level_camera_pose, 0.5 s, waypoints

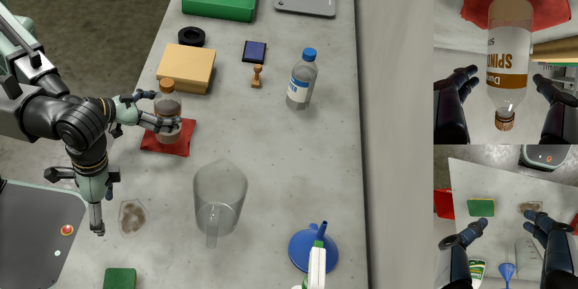R -177 808 529, 0 100 1, -9 -1 100, 61, tips 0 -40 146, 12 38 147, -12 39 147. L -80 881 890, 83 34 43, -46 1 89, 95, tips 0 56 145, 12 -55 147, -12 -55 147. Camera 991, 4 75 66, 100 -6 0
R456702382500600501491499600061t500500500i500500500m500500500 L480720473583534543454501589095t500500500i500500500m500500500

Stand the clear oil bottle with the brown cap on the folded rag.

R456702382501600502491499600061 L461713463583534543454501589100t500502500i500497500m500497500
